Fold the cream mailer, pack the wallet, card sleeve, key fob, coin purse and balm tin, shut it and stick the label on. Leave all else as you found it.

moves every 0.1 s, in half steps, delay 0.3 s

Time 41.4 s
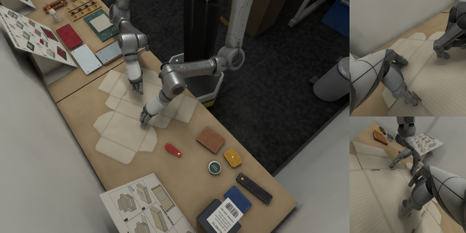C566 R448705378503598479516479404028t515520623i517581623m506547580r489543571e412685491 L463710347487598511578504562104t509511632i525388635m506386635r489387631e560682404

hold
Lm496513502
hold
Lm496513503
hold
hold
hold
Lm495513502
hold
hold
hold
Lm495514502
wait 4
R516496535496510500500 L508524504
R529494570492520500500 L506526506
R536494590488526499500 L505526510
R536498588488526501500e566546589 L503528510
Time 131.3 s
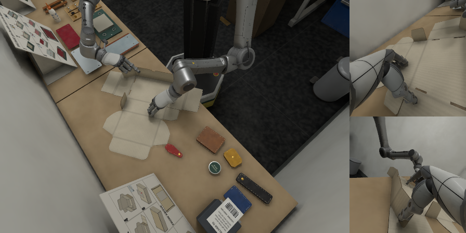C566 R435698401554582482572444459071t509492633i516611635m506547580r489543571e380656502 L474710355490599512588503548104t509508633i525388635m507387635r489387631e573684405

hold
Rt500501500
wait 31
Lm499505503
hold
hold
hold
Lm500505502
hold
hold
hold
hold
hold
hold
hold
hold
R505500480502494500500 Lm500505501
R512500463502488500500
R524498453502486500500e516500427
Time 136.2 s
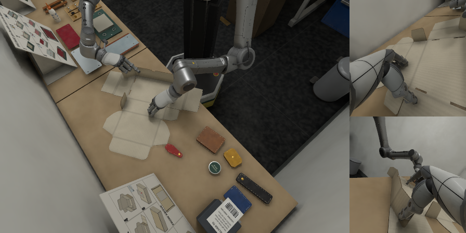C566 R435698401554582482572444459070t509493633i516611635m506547580r489543571e380656502 L474709355489599512588504548104t509508633i525388635m506387636r489387631e573684405

R534498456502486500500e518498429
R542498462502484500500
R548500470504484500500
R553500481504488500500 Lm500505503
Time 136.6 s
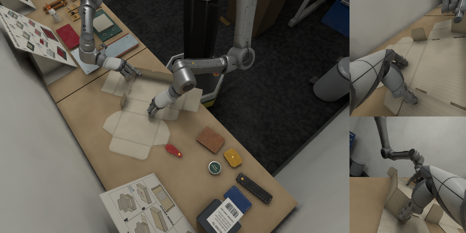C566 R439697393556582488575444465070t509493633i516611635m506547580r489543571e383656490 L474710355490599512588503548104t509508633i525388635m506387635r489387631e572684405

R561502491504492498500
R562504505506494498500
R559504515506494500500
R551504527506494500500e500502502
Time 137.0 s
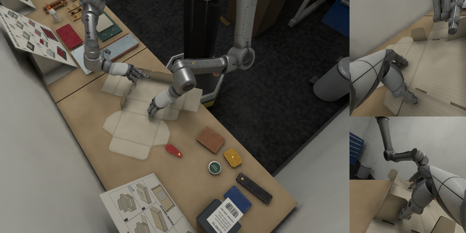C566 R449698389557582495578445470070t509493633i516611635m506547580r489543571e387658480 L474710355490599512588503548104t509508633i525388635m507387635r489387631e572684405

R542504534504494498500e498502510
R523504525
R509502510
hold
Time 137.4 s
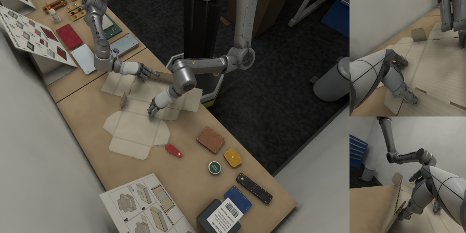C566 R460699395557582501579446472070t509493633i516611635m506547580r489543571e388659480 L474710355490599512588503548104t509507633i525388635m507387635r489387631e572684405

hold
hold
hold
hold
R498500498
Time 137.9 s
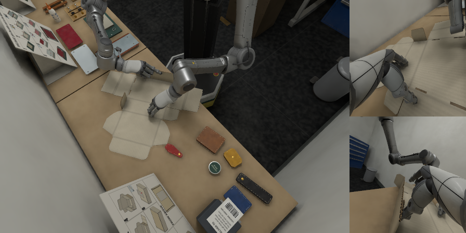C566 R461699396557582501579445472070t509493633i516611635m506547580r489543571e388659481 L474710355490599512588503548104t509507633i525388635m507387635r489387631e573684405

R483498483498502500500
R464496468496506502500 Lm499506502
R446494467494508502500
R435494477494508502500
R430496494494510500500t500497500
R433498509496510500500t499496500
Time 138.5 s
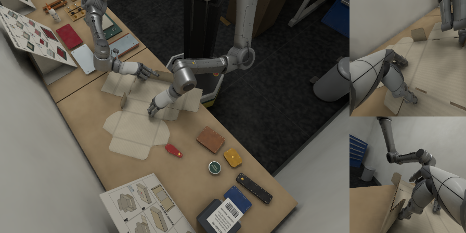C566 R455698391557582497578445471069t509494633i516611635m506547580r489543571e388658480 L474710355490599512588503548104t509508633i525388635m507387635r489387631e572684405

R441500523496514502500e476490547
R453498528496514502500e475488551 Lm500506503
R473500521498510502500
hold
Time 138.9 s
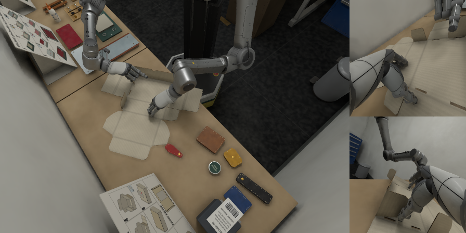C566 R441697391556582490576444467073t509490633i516611635m506547580r489543571e384657486 L474710355490599512588503548104t509508633i525388635m506387635r489387631e573684405

R500502500
Lm500506502
hold
hold
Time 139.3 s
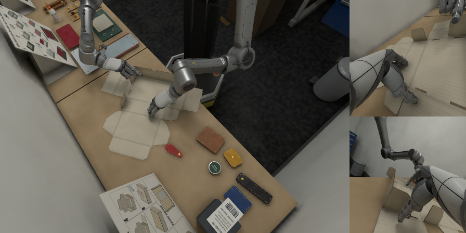C566 R437697394555582487575444464073t509490633i516611635m506547580r489543571e382656491 L474709355489599512588504548104t509507633i525388635m506387636r489387631e573684405

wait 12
Lm500506501
hold
hold
hold
hold
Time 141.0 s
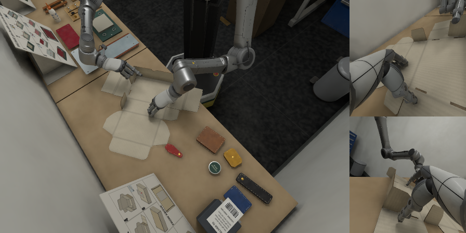C566 R437697394555582487575444464073t509490633i516611635m506547580r489543571e382656491 L474710355490599512588503548104t509508633i525388635m507387635r489387631e573684405

Lm499506503
hold
hold
Lm500506503
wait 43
Lm500507502
R502500502
R512494533496508500500
R527486567492516502500
R542482586488522503500 Lm499506502
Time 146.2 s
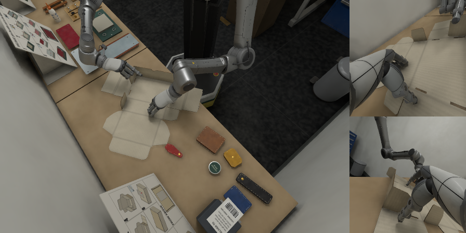C566 R437697394555582487575444464073t509490633i516611635m506547580r489543571e382656491 L474710355490599512588503548104t509508633i525388635m507387635r489387631e572684405

R556484577488522503500e481482603
R572490536488522501500
R579492492488520501500
R556488469492512500500
